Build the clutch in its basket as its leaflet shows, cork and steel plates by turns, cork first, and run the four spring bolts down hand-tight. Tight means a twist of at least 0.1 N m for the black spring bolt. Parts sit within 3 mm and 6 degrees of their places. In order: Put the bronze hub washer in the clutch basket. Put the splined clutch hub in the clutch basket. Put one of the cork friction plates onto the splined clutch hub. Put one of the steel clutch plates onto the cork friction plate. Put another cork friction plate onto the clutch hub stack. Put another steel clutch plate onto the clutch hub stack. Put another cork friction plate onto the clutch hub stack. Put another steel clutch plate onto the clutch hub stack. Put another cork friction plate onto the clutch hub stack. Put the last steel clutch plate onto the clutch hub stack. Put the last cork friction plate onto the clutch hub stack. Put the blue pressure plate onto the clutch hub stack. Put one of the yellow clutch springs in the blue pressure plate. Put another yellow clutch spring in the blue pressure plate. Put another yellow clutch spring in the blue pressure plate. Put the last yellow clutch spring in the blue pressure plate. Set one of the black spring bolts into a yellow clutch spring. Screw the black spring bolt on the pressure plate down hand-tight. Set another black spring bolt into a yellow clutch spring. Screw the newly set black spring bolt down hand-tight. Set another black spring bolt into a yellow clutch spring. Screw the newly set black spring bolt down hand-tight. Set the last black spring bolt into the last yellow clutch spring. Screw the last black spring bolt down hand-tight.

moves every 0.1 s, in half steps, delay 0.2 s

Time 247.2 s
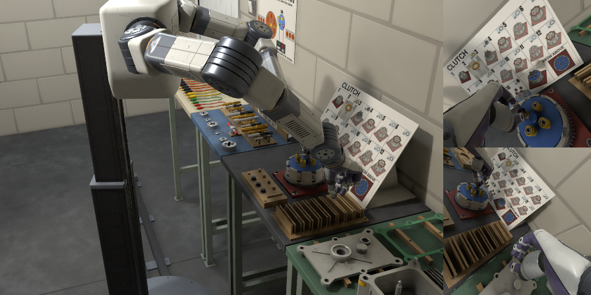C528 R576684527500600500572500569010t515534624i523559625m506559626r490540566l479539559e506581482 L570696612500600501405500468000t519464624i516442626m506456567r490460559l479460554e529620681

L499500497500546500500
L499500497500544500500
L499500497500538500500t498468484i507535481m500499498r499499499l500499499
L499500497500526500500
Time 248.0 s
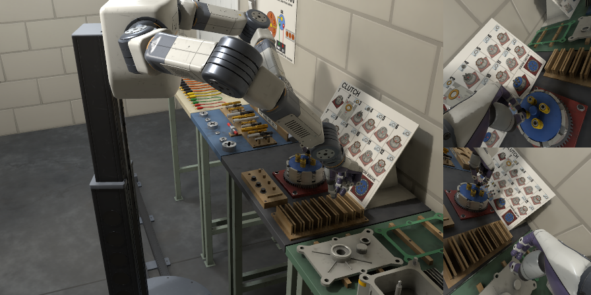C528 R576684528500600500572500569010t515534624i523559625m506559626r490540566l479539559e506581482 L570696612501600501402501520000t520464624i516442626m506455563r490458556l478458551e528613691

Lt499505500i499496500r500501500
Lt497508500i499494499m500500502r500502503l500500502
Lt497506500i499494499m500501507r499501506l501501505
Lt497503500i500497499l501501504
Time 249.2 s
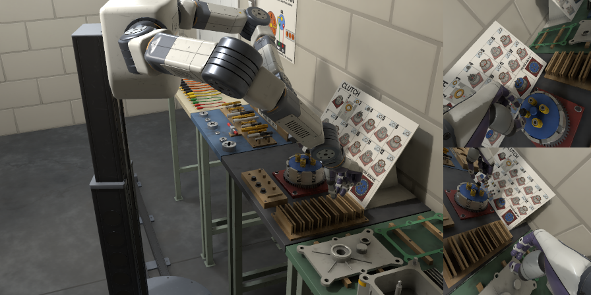C528 R576685527500600500572500569010t515534624i523559625m506559626r490540566l479539559e506581482 L567691611500600500401500515011t515472624i515434625m506457572r490460564l478461559e529611692

L393546473502462501500e493574445
L394552474502462501500e488578437
L399558477502462501500e481580435
L401562478500464500500e471582439
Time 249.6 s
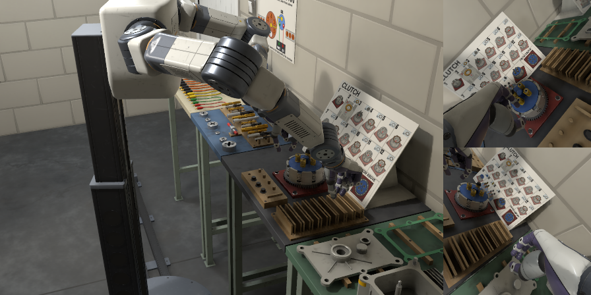C528 R576684527500600500572500569010t515534624i523559625m506559626r490540566l479539559e506581482 L550693608500600500400500496011t515472624i515434625m507457574r490460566l478461559e528621685

L418560481500474500500e470570449
L439550485500486500500
L467532492
L488514497502498501500
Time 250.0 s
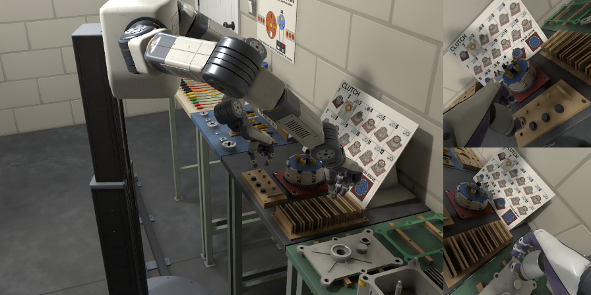C528 R576684527500600500572500569010t515534624i523559625m506559626r490540566l479539559e506581482 L529706603500600500405500470012t515472624i515434625m507456574r490460566l478461559e523636673

hold
hold
hold
L500512500
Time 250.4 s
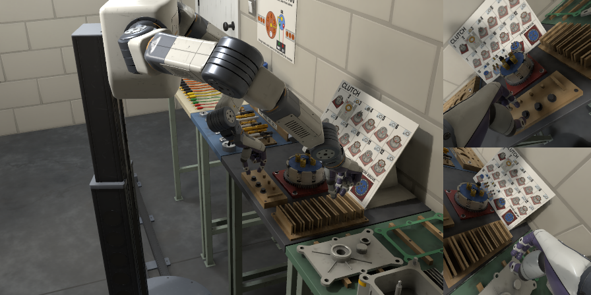C528 R576684527500600500572500569010t515534624i523559625m506559626r490540566l479539559e506581482 L524710602500600500406500467012t515472624i515434625m507456574r490460566l478461559e521640671

L500524500498500499500t499496500i500504500
L500532500
L500526500t500496500i501504500
L500516500t500496500i500504500
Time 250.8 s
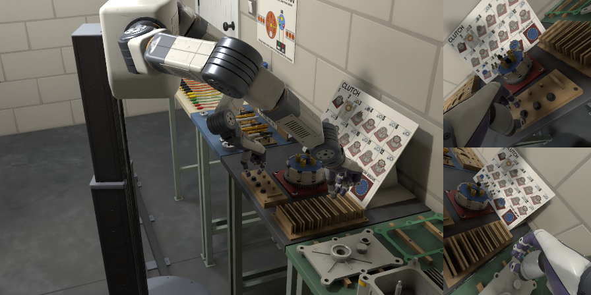C528 R576684527500600500572500569010t515534624i523559625m506559626r490540566l479539559e506581482 L524713602500600500406500467009t515470624i515436625m507456574r490460566l478461559e520641671

Lt500496500i500504500
Lt500496500i500504500
Lt501500500i500502500
Lt501494498i501507498m500500499r500500499
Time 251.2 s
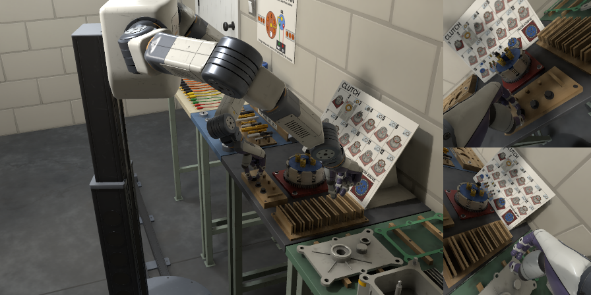C528 R576684527500600500572500569010t515534624i523559625m506559626r490540566l479539559e506581482 L524715602500600500406500467003t515466624i516440625m507456575r490460566l478461559e519642670

L500492500t501487496i502514495m500500497r500500497l500500498
L500480500t501482493i503518493l501500497e509488501
L507462500500494500500m500500497r500500497e513482501
L522450499500486500500t502482493m500500497r500500497l501499498e514482499
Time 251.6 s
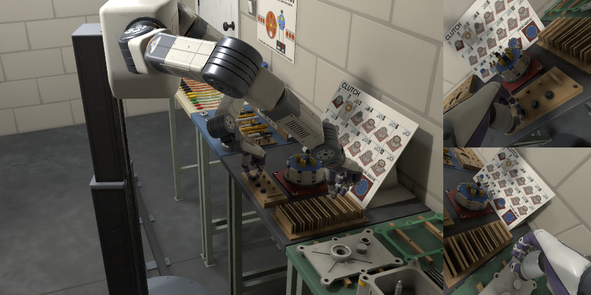C528 R576684527500600500572500569010t515534624i523559625m506559626r490540566l479539559e506581482 L524714602500600500406500467001t515465624i516442625m507456573r490460564l478460558e519642671

L539444497500468500500t502483494i503518493m500500497r500500497l501500498e511488493
L552446498500450500500m500500497r500500497l500500498e507496481
L562448497500438500500m500500497r500500497l500500498e504500470
L565452497502432501500e504500463
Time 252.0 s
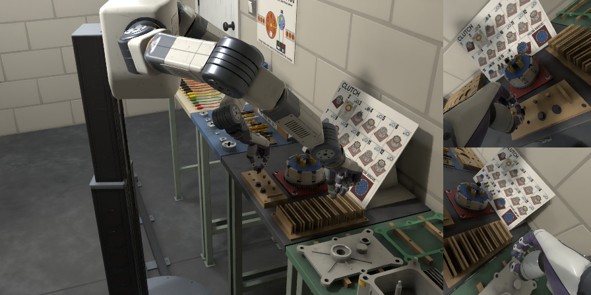C528 R576684527500600500572500569010t515534624i523559625m506559626r490540566l479539559e506581482 L529705602500600499411500454000t514464624i516442625m507456569r490460561l479460555e521639670

L567454498502430501500m500500497r500499498l500499498e522472455
L564456498500432500500e540442452
L569456497500432500500t503483494m500500497r499499498l500499498e545426452
L571460498500432500500e535434453
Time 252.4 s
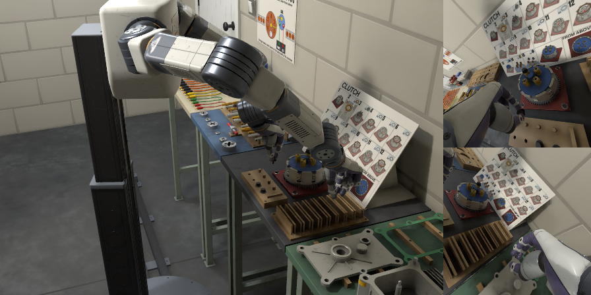C528 R576684527500600500572500569010t515534624i523559625m506559626r490540566l479539559e506581482 L542695601500600500441500419000t514464624i516442625m507456566r491460558l479459553e523638663

L572468496500434500500e521452452
L572480496500440500500m500499498r500498499l500499499e510470452
L564496498500452500500e502486454
L547514500500472500500
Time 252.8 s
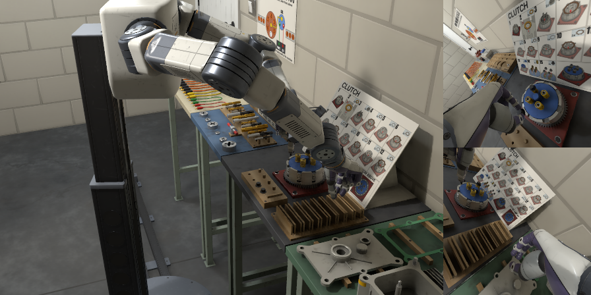C528 R576685527500600500572500569010t515534624i523559625m506559626r490540566l479539559e506581482 L556688601500600500484500401001t515464624i516442625m507456564r490459556l478459551e530625654

L525522501500488500500
hold
hold
hold
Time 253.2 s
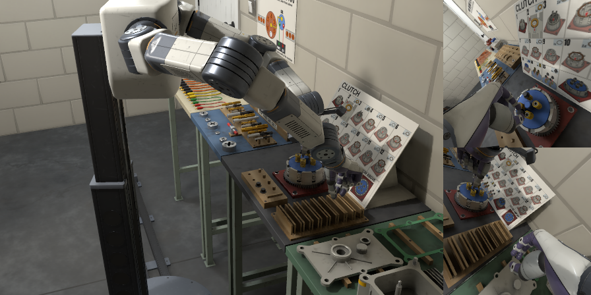C528 R576685527500600500572500569010t515534624i523559625m506559626r490540566l479539559e506581482 L564690600500600500502500400001t515464624i516442625m507455562r490457556l478458551e530624646

hold
L500504500501500498500
L503506499504500498500
L501510498505500499500
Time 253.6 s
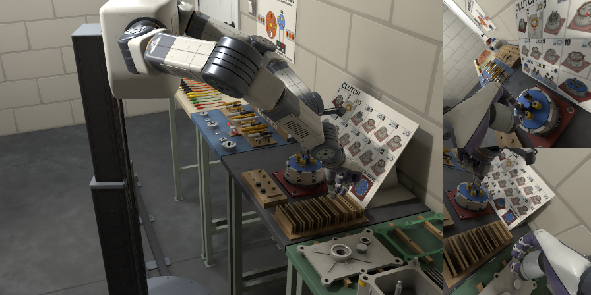C528 R576684527500600500572500569010t515534624i523559625m506559626r490540566l479539559e506581482 L564690600500600500502500400001t515464624i516442625m507455562r490457556l478458551e530624646

L500510500
L500512500503500499500
L500510500
L500508500
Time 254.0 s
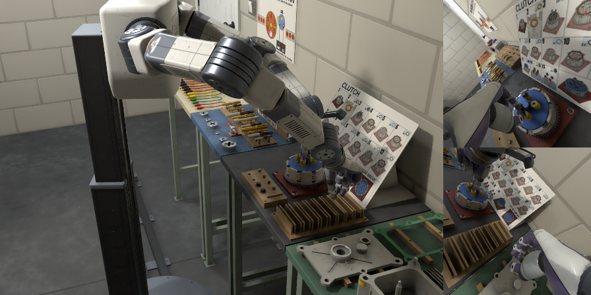C528 R576685527500600500572500569010t515534624i523559625m506559626r490540566l479539559e506581482 L564692600501600502502502400001t515464624i516442625m507455562r490457556l478458551e529625644

L499506502
hold
L500502500
hold
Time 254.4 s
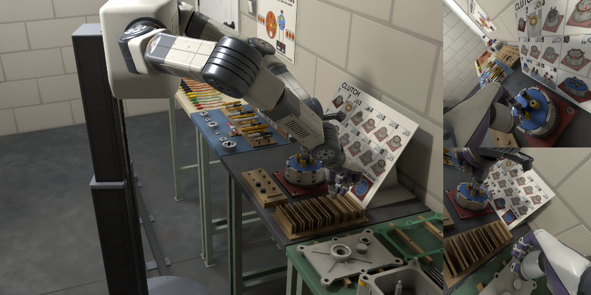C528 R576684527500600500572500569010t515534624i523559625m506559626r490540566l479539559e506581482 L564694600501600503502503400001t515464624i516442625m507455562r490457556l478458551e529625644

hold
hold
L500502500t503482493
L500506500500508500500
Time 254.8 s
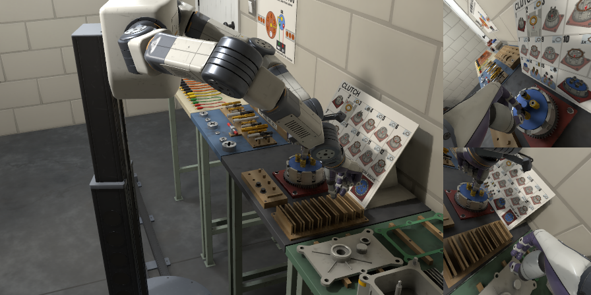C528 R576684527500600500572500569010t515534624i523559625m506559626r490540566l479539559e506581482 L565694600501600503502503400001t515464624i516442625m507455562r490457556l478458551e529626644

L500506500499546502500
L502502501501590503500t502481493i503519492
L502502501501616503500
L502502501501622503500
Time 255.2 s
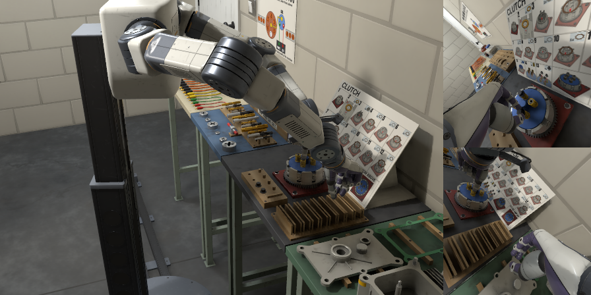C528 R576684527500600500572500569010t515534624i523559625m506559626r490540566l479539559e506581482 L564695600501600502483502402001t515464624i516442625m507455562r490457556l478458551e529626645

L503502499501622503500
L501502498501622503500
L501502498501622503500e509448591
L501502498500624504500
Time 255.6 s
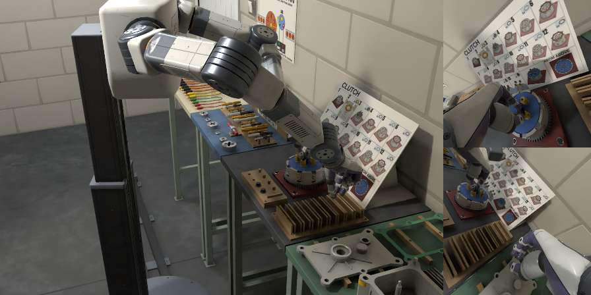C528 R575684527500600500572500569010t515534624i523559625m506559626r490540566l479539559e506581482 L565695600501600503416502446001t515465624i516442625m507455562r490457556l478458551e533620660

L501500498501624505500e500438582
L498500499501616503500
L500500500499576502500
L501500498497532501500t502486496i503514495
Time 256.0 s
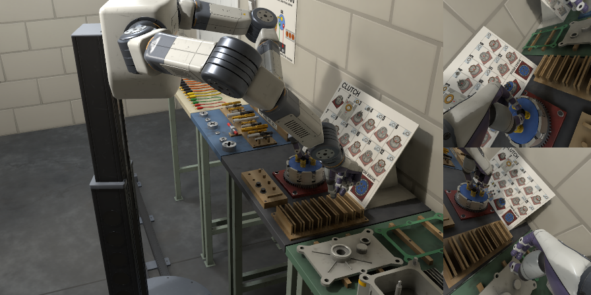C528 R576684528500600500572500569010t515534624i523559625m506559626r490540566l479539559e506581482 L564695600500600504404499526001t515465624i516442625m507455562r490457556l478458551e534609677

L501500498t501495499i501505499
L500500500499498502500t500501500i500499500
L500500500t500503500i499497500
Lt500505499i499495499
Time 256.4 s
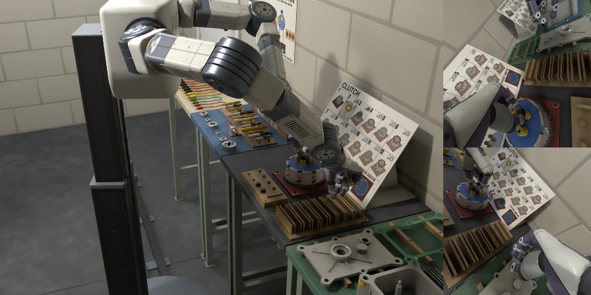C528 R576684527500600500572500569010t515534624i523559625m506559626r490540566l479539559e506581482 L565695600501600503412500548002t515466624i516442626m507455562r490457556l478458551e533605683

Lt500506500i499494500m500501505r500500503l500502503
Lt500504500m500501504r500501504l500501503
Lm499501508r500502507l501502506
L500500500501476498500m499500504r500501504l501501503e502508489
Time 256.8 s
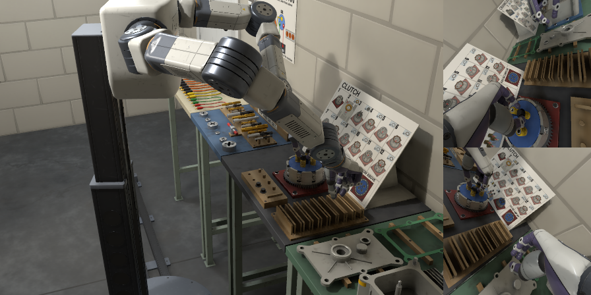C528 R576685527500600500572500569010t515534624i523559625m506559626r490540566l479539559e506581482 L565695600500600503412499547010t515471624i515436625m507455565r490458557l478459552e533605683

L500500500499432497500r500499504l501502504e503532464
L499500497499396497500m500500502r500500502
L501500498499380497500r500500502l500501502e501558424
L500500500500376496500m500500502l500500502
